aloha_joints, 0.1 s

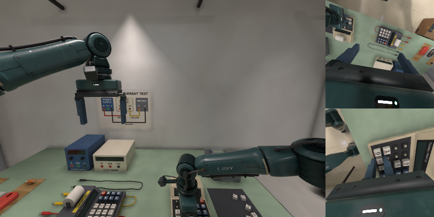R joints 101 28 -114 98 -82 71 -19, 456 -103 46, 0 0 -100, 100 -7 0, 21. L joints 127 24 -93 64 117 -115 45, 484 159 407, 0 0 -100, 0 100 0, 110. Torso joints 380. Base. Camera 122 -5 513, 98 -5 -19, -5 -100 0
[2.216, 0.418, -1.621, 1.116, 2.035, -2.009, 0.790, 1.00, 1.762, 0.482, -1.981, 1.712, -1.435, 1.236, -0.326, 0.19, 0.380, 0.000, 0.000, 0.000]

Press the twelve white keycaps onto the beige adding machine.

[2.216, 0.417, -1.621, 1.113, 2.034, -2.010, 0.788, 1.00, 1.764, 0.483, -1.980, 1.712, -1.436, 1.236, -0.326, 0.29, 0.379, 0.000, 0.000, 0.000]
